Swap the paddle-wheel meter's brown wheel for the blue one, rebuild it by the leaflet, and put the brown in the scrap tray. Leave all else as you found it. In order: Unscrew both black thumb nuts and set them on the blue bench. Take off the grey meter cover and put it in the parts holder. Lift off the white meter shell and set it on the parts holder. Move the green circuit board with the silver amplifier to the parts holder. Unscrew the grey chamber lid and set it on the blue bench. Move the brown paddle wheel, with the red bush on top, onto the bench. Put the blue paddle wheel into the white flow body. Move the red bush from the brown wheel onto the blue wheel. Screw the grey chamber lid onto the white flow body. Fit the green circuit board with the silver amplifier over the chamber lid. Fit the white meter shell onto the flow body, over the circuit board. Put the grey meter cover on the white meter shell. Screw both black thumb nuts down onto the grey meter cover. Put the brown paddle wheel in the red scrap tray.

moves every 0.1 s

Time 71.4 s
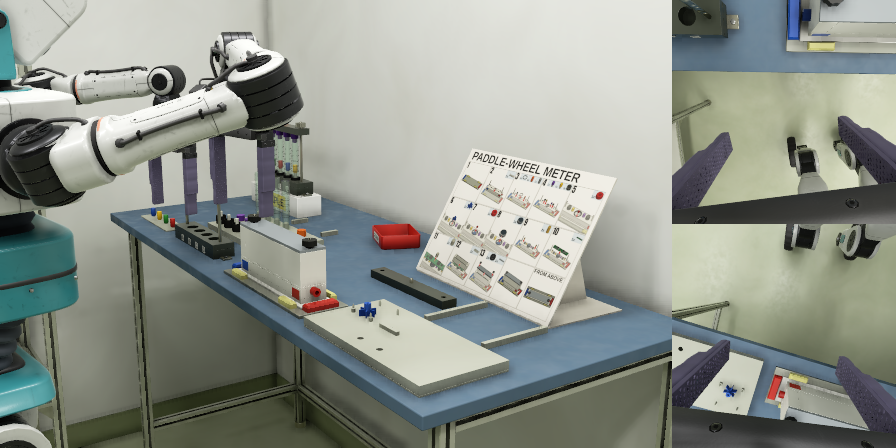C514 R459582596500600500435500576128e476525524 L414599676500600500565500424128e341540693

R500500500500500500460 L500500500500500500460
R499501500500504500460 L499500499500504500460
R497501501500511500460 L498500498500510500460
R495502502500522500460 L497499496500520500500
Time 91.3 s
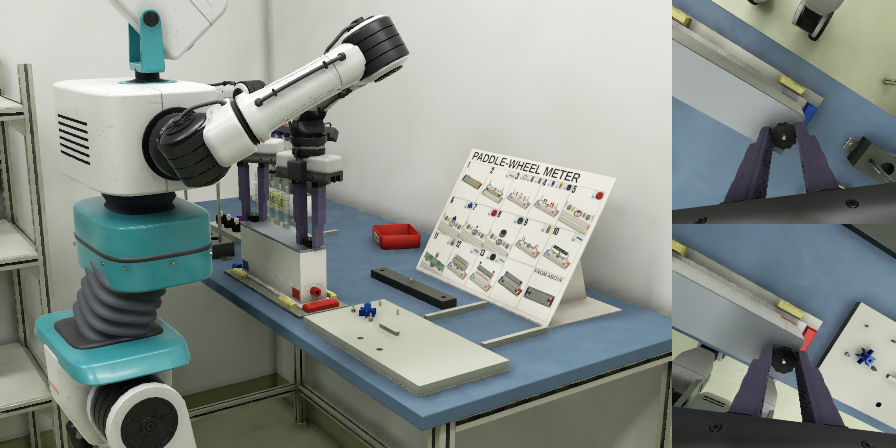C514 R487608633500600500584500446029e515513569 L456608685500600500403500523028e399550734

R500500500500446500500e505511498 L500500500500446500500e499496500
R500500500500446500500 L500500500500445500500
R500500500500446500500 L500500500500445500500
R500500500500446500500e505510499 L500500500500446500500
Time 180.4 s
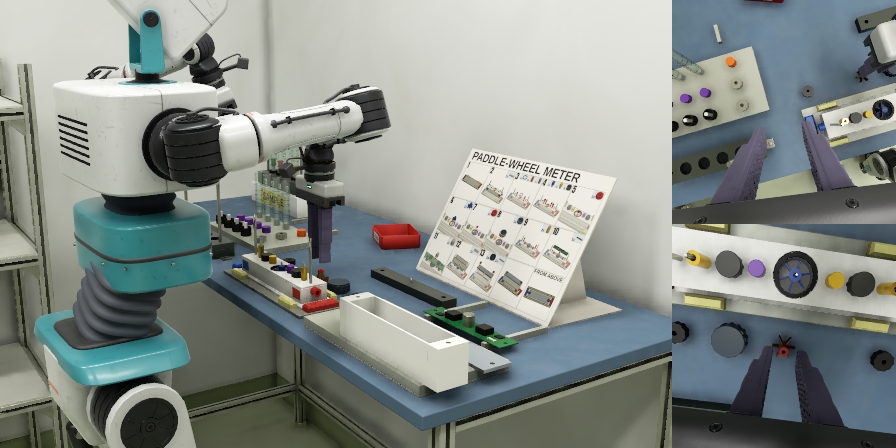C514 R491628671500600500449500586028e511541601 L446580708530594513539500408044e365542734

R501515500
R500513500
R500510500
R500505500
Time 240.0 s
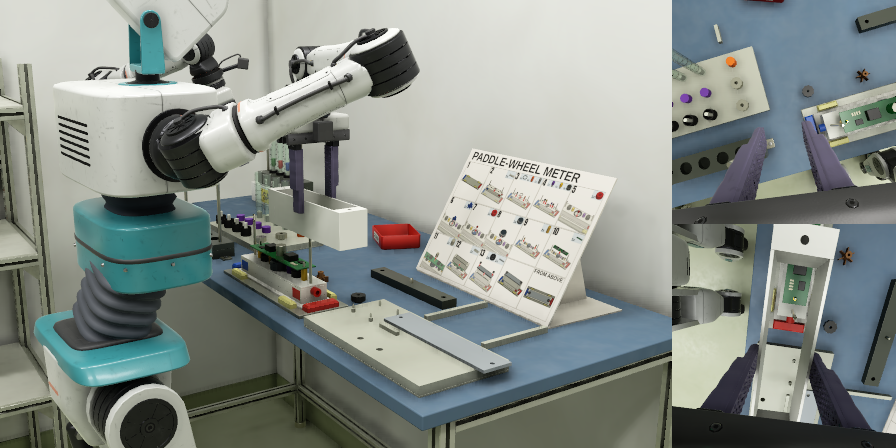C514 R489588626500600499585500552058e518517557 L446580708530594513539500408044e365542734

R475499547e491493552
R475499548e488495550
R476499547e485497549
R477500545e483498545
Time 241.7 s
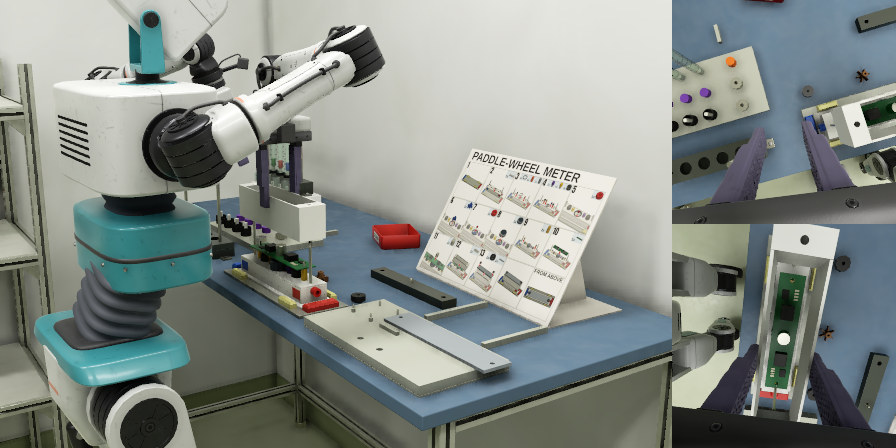C514 R471594659500600500585500552058e508517594 L446580708530594513539500408044e365542734

R500504500
R500504500
R500504500
R500504500
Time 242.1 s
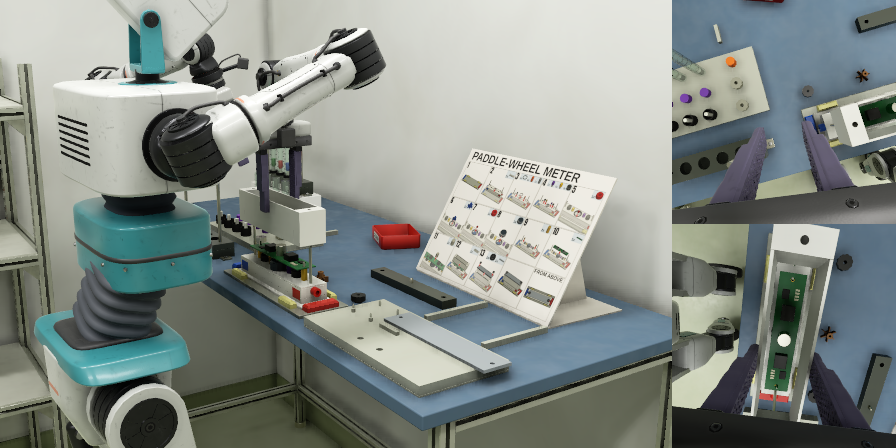C514 R471596659500600500585500552058e508518594 L446580708530594513539500408044e365542734

R501504500
R501504501
R500502501
hold
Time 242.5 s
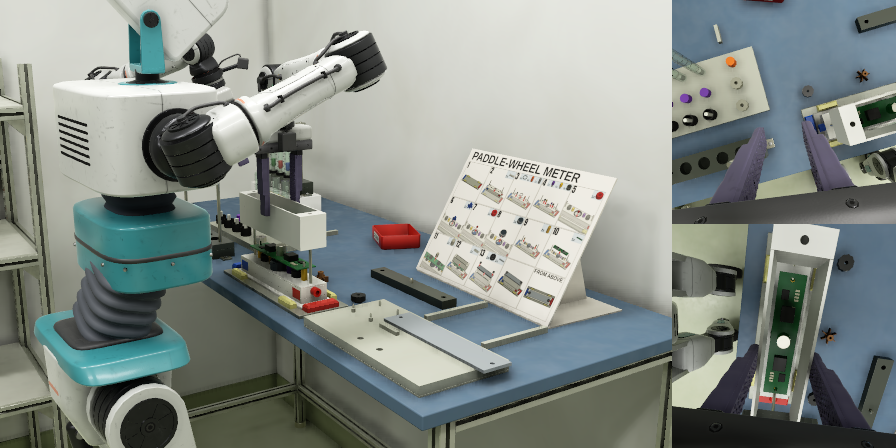C514 R471598659500600500585500552058e508519594 L446580708530594513539500408044e365542734

R499500500
R499500499
hold
R500500498
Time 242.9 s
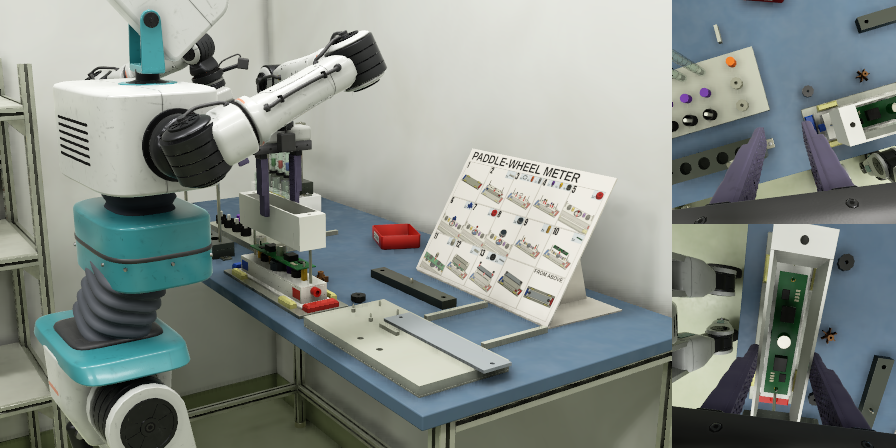C514 R471598659500600500585500552058e508519594 L447580708530594513539500408044e365542734

R501499499
R501499500
hold
R501500501
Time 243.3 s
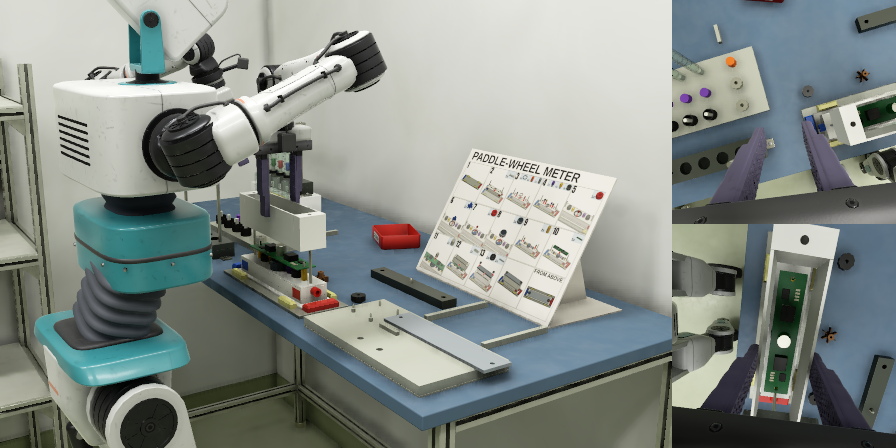C514 R471598659500600500585500552058e508519594 L446580708530594513539500408044e365542734

R500502501
R499503500
hold
R500500500
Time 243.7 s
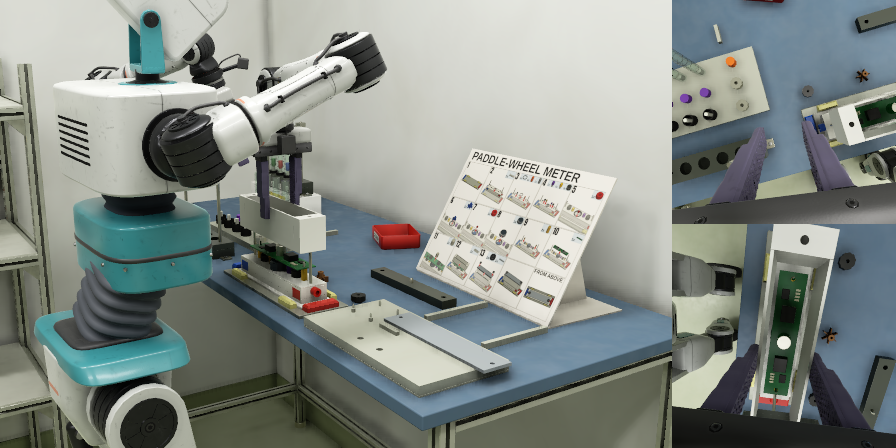C514 R471599659500600500585500552058e508519595 L446580708530594513539500408044e365542734

hold
hold
R500505500
R500511500
R500515500
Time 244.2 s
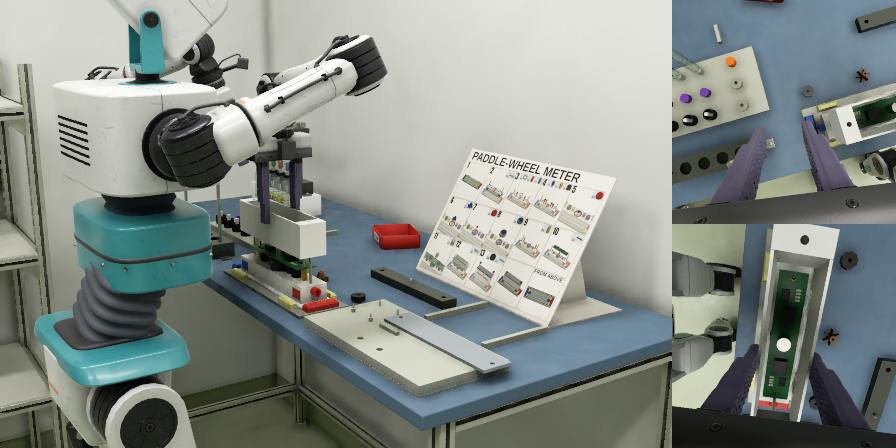C514 R471603659500600500585500552058e509520595 L446580708530594513539500408044e365542734

R500518500
R500520500
R500519500
R500517500
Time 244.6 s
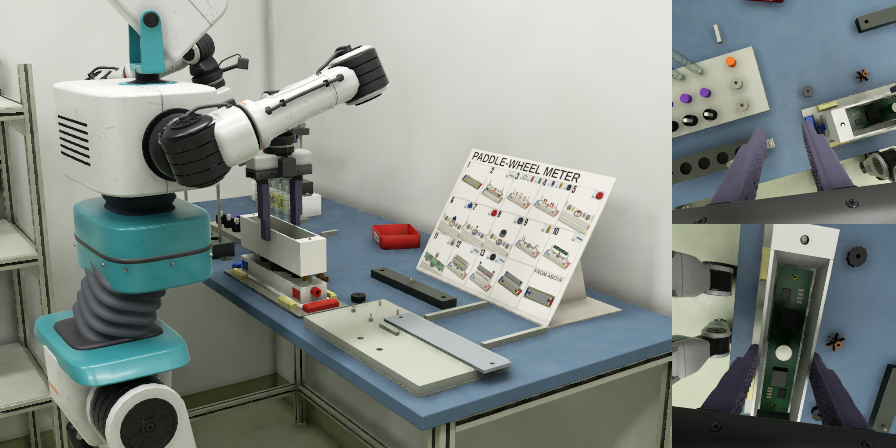C514 R471612659500600500585500552058e510525597 L446580708530594513539500408044e365542734

R500515500
R500511499
R500507500
hold
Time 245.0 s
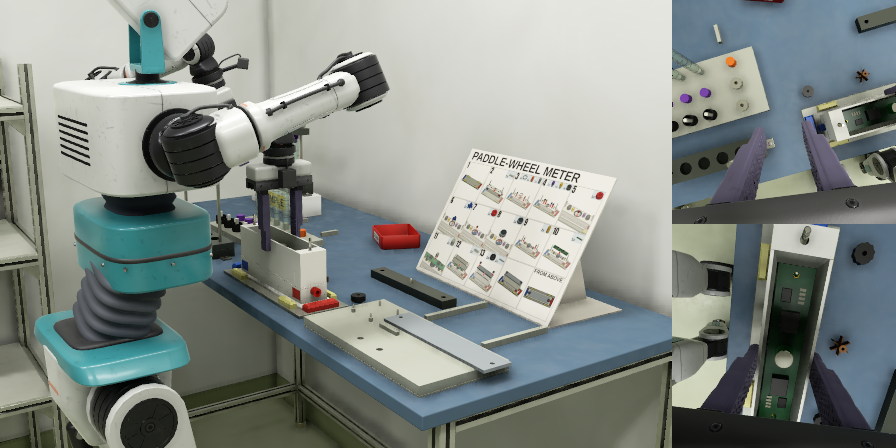C514 R471616659500600500585500552058e510527598 L446580708530594513539500408044e365542734

R500500500
hold
hold
R500500500500500500516
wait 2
R500499500
R500493500
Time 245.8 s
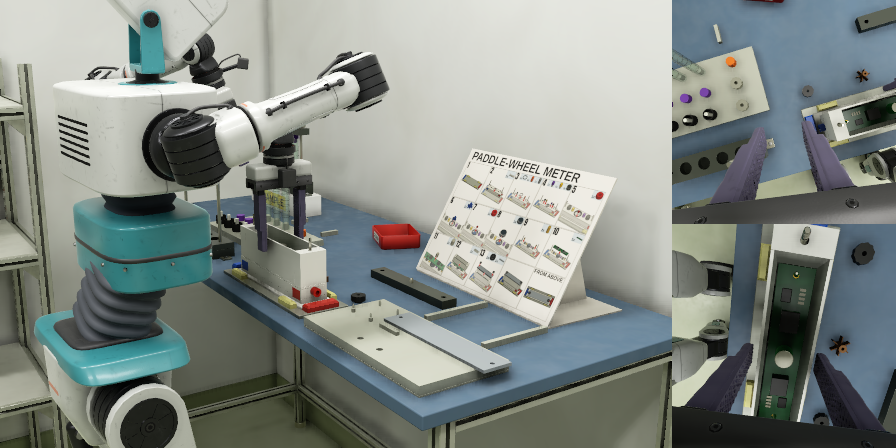C514 R471616659500600500585500552074e510527598 L446580708530594513539500408044e365542734

R500484500e498489496
R501473498
R504467495
R512473485
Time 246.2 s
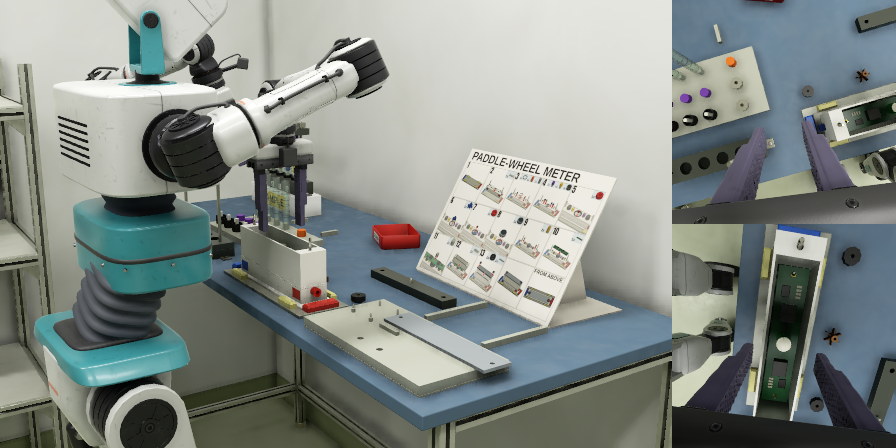C514 R473604657500600500585500552074e510521595 L446580708530594513539500408044e365542734

R520482474
R526490466
R530496462
R532500460e514501453
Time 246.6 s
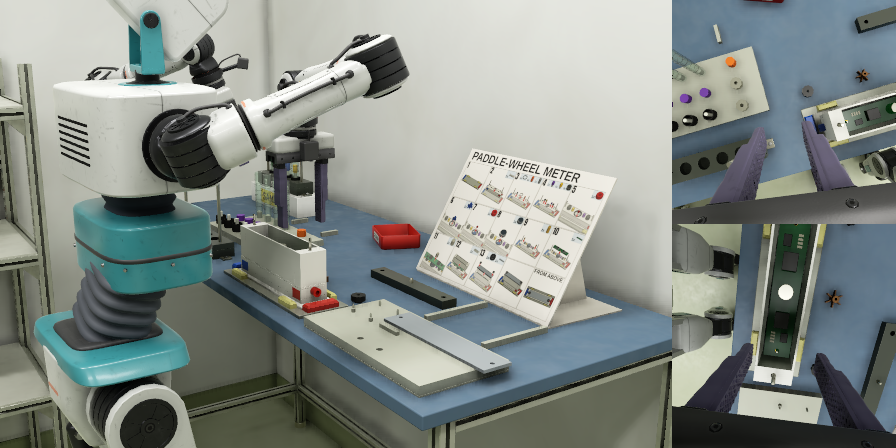C514 R485600642500600501585500552074e516520577 L446580708530594513539500408044e365542734

R532503460e511503452
R533507461e509508453
R534510462499500500504
R534513464
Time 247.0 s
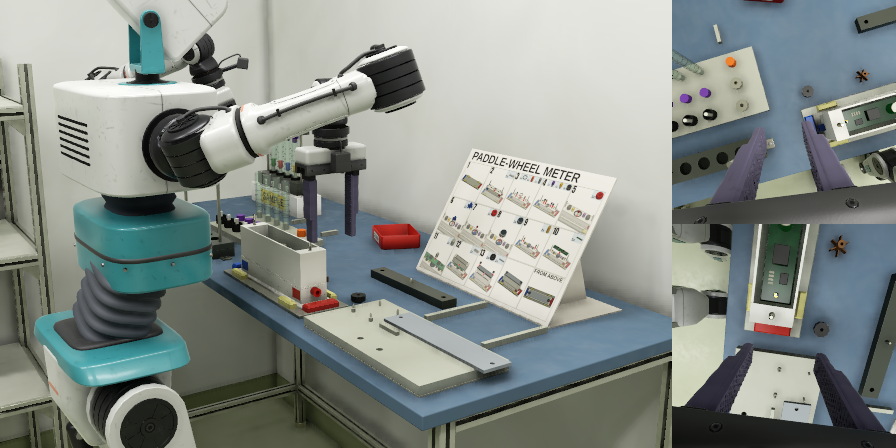C514 R499603624500600501585500552074e520523555 L446580708530594513539500408044e365542734

R533517465
R534518466
R534518466
R534518466e493513465
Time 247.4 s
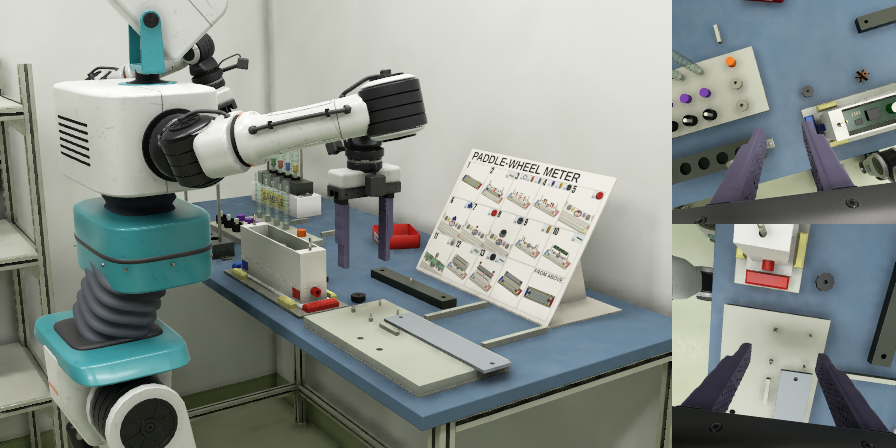C514 R514612609499600500585500552078e520532536 L446580708530594513539500408044e365542734

R534518466
R534518467500501499500
R534519467
R532518468
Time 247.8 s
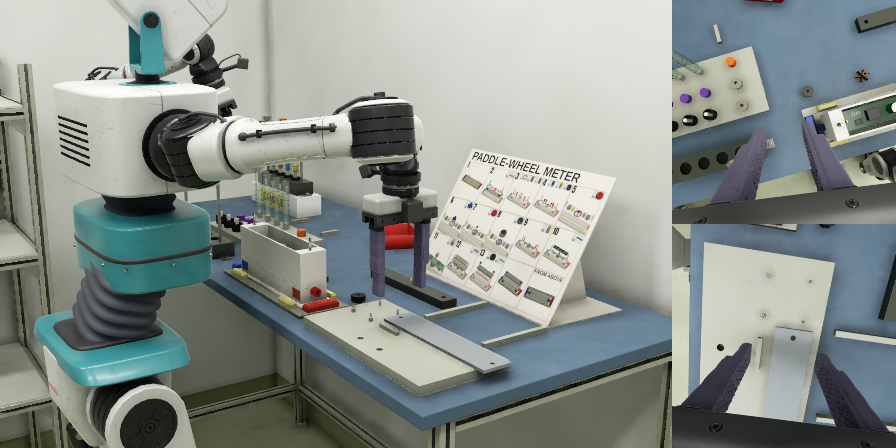C514 R529620594500600501586500552078e515538522 L446580708530594513539500408044e365542734

R528515471
R521511479
R514507487
R507503494
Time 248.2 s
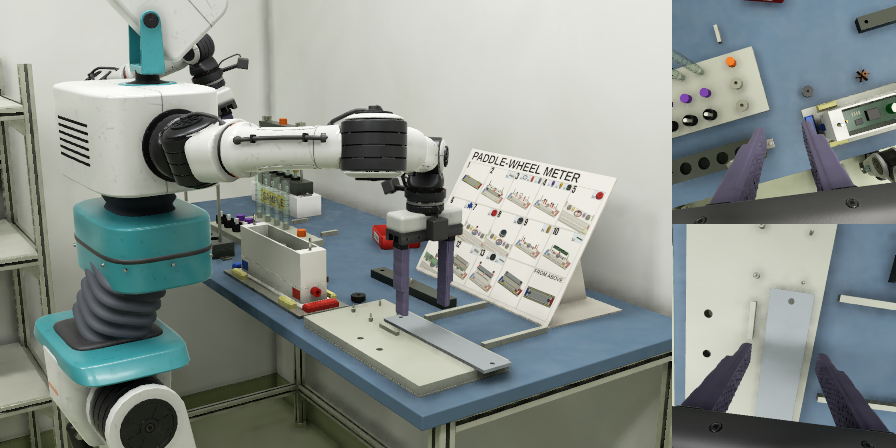C514 R537624585500600501586500552078e512542516 L446580708530594513539500408044e365542734

hold
hold
hold
R503502496
R506505490e497499496
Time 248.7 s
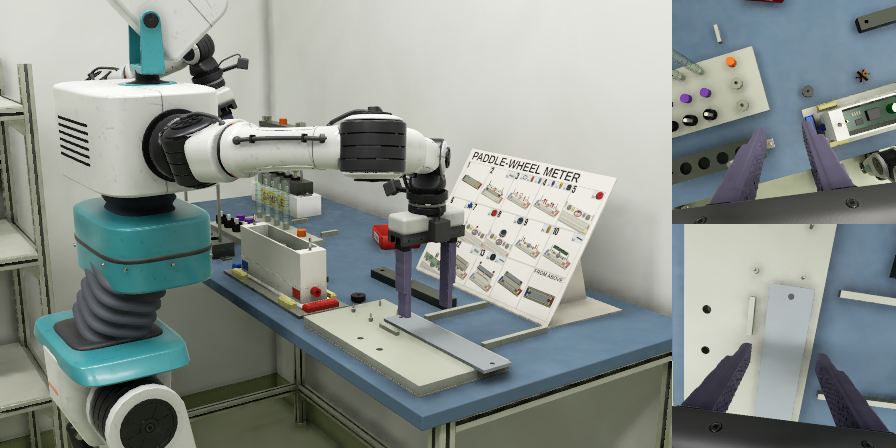C514 R538625584500600500586500552078e512542515 L446580708530594513539500408044e365542734

R510509483
R514512478
R513514478
R510513484
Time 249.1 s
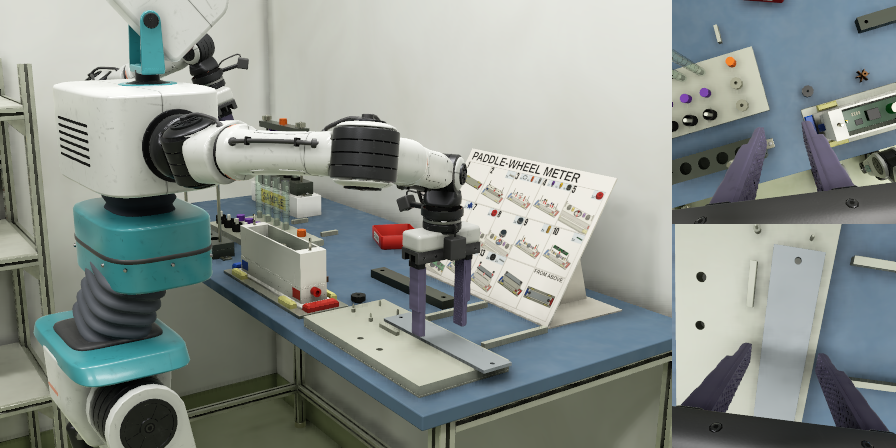C514 R544630575500600501586500552078e509544511 L447580708530594513539500408044e365542734

R505512491
R502510497499499500472
R501506500
R500503500500500500500
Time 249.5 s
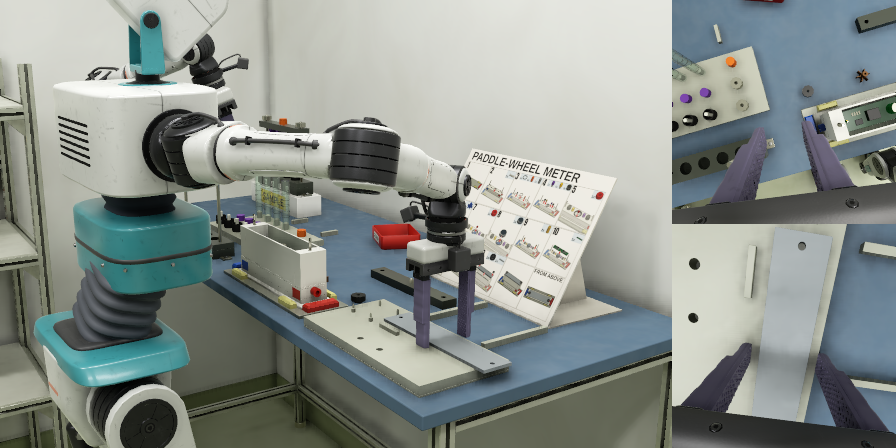C514 R545634574500600500585500552067e509545511 L446580708530594513539500408044e365542734

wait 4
R500500500500500500490
hold
hold
R500493500
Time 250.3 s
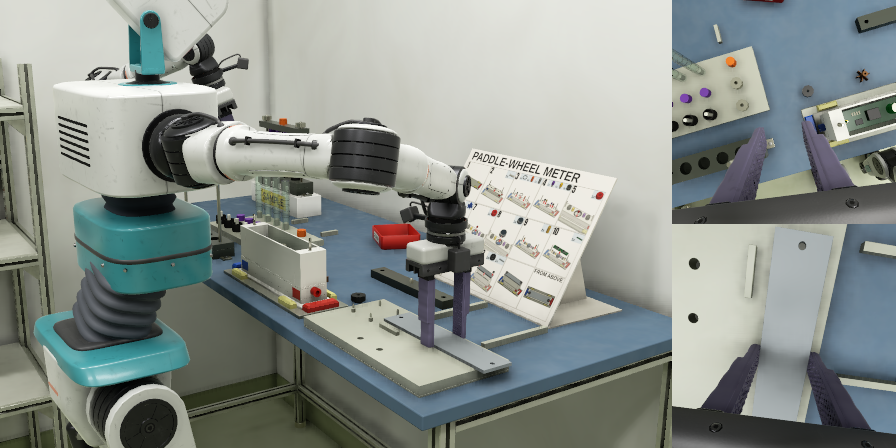C514 R545634573500600500585500552057e509545511 L446580708530594513539500408044e365542734

R499484501
R498471503
R495461506
R490456511
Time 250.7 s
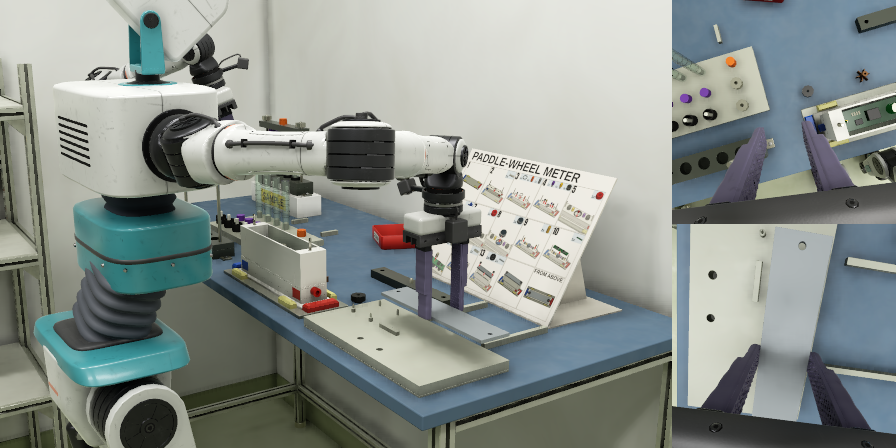C514 R543620575500600500585500552057e508544509 L446580708530594513539500408044e365542734

R485456516e502485505
R479460522
R475465526
R472475531
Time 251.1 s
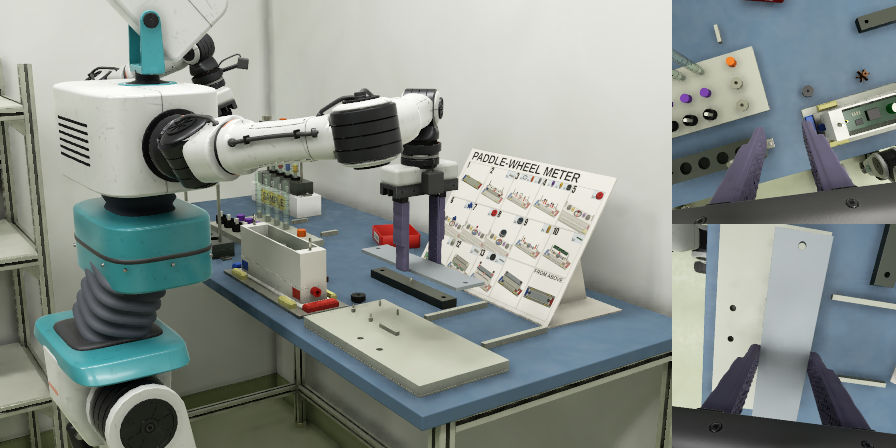C514 R533603586501600500585500552057e510537513 L446580708530594513539500408044e365542734

R469483536
R467491538
R466497539e512483532
R466499539e511483535
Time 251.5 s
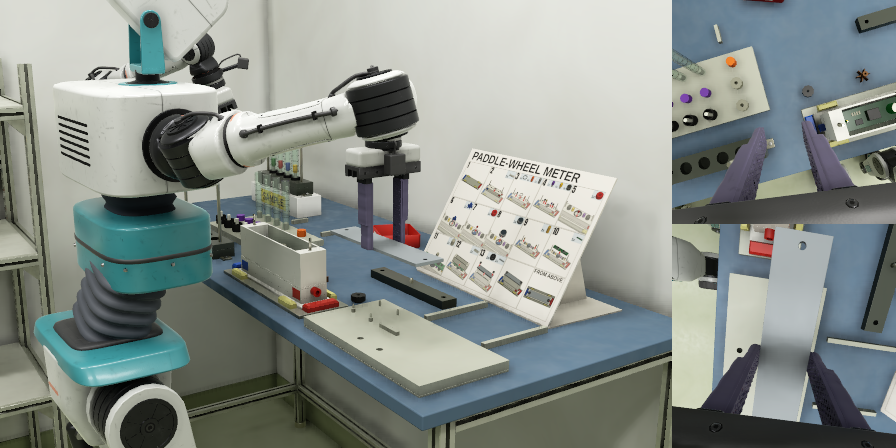C514 R519600603500600499585500552057e515530526 L447580708530594513539500408044e365542734

R466499539e510485538
R466500539e508487541
R467500539e505487543
R467499539
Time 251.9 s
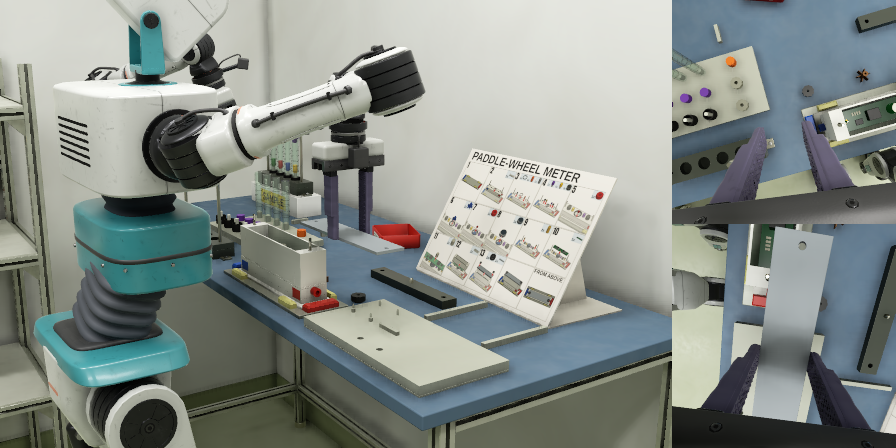C514 R504600620500600499585500552057e519523545 L446580708530594513539500408044e365542734

R467499539
R467499539
R466499539
R467499539e490492547
